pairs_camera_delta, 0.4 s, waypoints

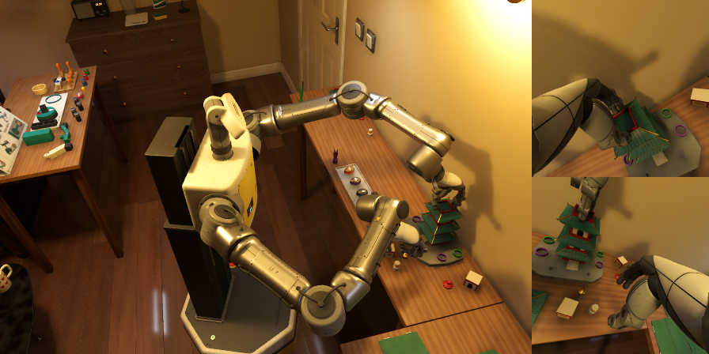R 431 230 1298, 9 69 72, 97 11 -23, 63, tips 12 11 134, 25 91 136, 7 90 136, -11 44 71. L 592 92 1355, 8 73 68, -97 20 -10, 42, tips 14 -21 134, 26 -79 135, 7 -79 136, -11 -46 61. Base. Camera 1995, -8 -73 -68

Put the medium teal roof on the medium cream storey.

R: position x=+0 y=+0 z=+0 rotation rx=-0.2 ry=-0.3 rz=-0.2 grip=+1 thumb thumb_x=+0 thumb_y=+0 thumb_z=+0 index index_x=+0 index_y=+0 index_z=+0 middle middle_x=+1 middle_y=+0 middle_z=+0 ring ring_x=+0 ring_y=+0 ring_z=-1 | L: position x=+0 y=+7 z=+5 rotation rx=+0.3 ry=-0.5 rz=-0.1 grip=-15 thumb thumb_x=+0 thumb_y=-18 thumb_z=-4 index index_x=-2 index_y=+8 index_z=-1 middle middle_x=+0 middle_y=+9 middle_z=-3 ring ring_x=+0 ring_y=+1 ring_z=+0 | base forward=+0 left=+0 turn_left=+0.0
